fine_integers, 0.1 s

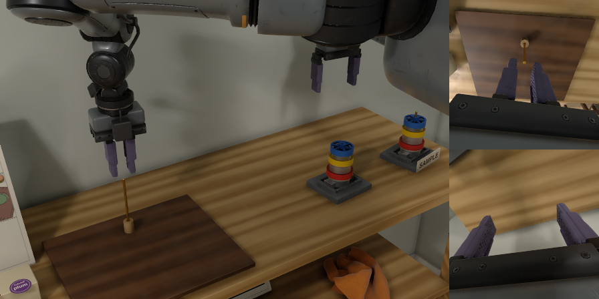R 618 -170 990, 0 0 -100, 0 100 0, 94. L 456 420 983, 0 0 -100, -1 -100 0, 24. Base. Camera -509 631 1549, 80 -35 -48, -41 -91 -1
61848,-16961,99040,-2,31414,1,9400,45643,42039,98317,-31375,222,-1,2355,0,0,0

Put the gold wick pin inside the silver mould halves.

61843,-16970,99036,0,31416,1,9400,45642,42038,97617,-31370,216,-6,2355,-22,19,3
